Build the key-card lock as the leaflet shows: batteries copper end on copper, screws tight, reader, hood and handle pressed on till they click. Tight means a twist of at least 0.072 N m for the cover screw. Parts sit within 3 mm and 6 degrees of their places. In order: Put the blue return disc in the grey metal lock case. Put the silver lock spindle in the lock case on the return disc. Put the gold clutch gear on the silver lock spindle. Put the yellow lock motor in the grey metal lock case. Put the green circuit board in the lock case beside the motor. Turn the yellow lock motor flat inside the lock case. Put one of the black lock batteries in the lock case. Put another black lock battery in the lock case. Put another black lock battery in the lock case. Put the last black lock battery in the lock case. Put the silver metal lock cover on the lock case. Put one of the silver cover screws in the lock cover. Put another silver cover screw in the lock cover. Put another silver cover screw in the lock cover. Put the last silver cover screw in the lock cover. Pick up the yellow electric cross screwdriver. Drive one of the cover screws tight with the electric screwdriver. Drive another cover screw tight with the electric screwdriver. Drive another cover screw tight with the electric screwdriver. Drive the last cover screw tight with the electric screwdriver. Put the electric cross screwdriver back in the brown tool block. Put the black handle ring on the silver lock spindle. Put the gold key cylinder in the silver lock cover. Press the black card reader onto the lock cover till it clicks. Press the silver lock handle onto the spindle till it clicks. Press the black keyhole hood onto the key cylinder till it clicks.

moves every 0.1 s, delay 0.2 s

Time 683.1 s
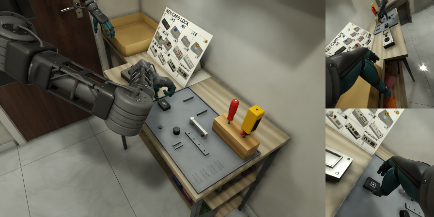C545 R502676449503600501586497551051t515514625i524580626m507580626r490540566e478598350 L410656570500600500416500554096t515512623i521394624m504394625r487393622e311581559

R500521500
R501513500
R500506500
hold
hold
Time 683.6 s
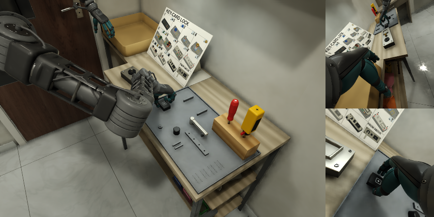C545 R502686449503600501586497551051t515514625i524580626m507580626r490540566e477602352 L410656570500600500416500554096t515512623i521394624m504394625r487393622e311581559

R500500500t500505500i500495500m500494500
hold
Rt500505500i500494500m500494500
Rt500505500i500494500m500494500
Rt500505500i500494500m500494500
Rt500500499i500496500m500499500
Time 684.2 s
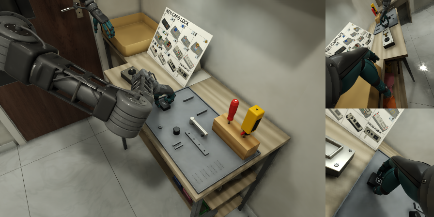C545 R502686449503600501586497551039t515519625i524574626m507573626r490540566e477602352 L410656570500600500416500554096t515512623i521394624m504394625r487393622e311582559

Rt500509498i500495499m499496498r500500499
Rt501519496i499492498m499492497r500500497
Rt502525494i499489497m499489496
Rr500500497
Rt502524494i499488497m500488496r500500497
